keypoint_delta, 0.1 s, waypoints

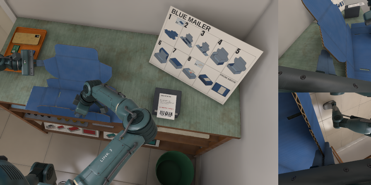R -265 951 309, -47 86 -23, -14 -32 -94, 3. L -391 872 525, 92 34 19, 2 44 -90, 0. Base. Camera 984, 1 92 40, 100 -1 0

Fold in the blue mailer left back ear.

R501507510498494479499494488 L500500500 B499500500
